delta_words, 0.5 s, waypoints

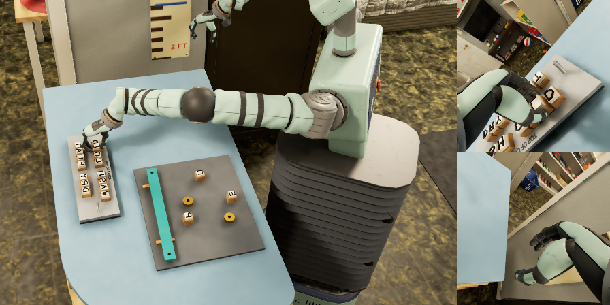R -1 1145 1629, 0 100 -1, -95 0 31, 47, tips 12 10 104, 17 70 105, 4 69 105. L -303 1263 1208, 0 100 -1, 97 0 26, 21, tips 13 -23 104, 18 -57 105, 4 -57 105. Base. Camera 1308, 5 72 69, 100 -8 0

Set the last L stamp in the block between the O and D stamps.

R right 0 close 1t500500500i500499500m500500500 L down 4 close 15t500481494i499512496m500507497 B500500500
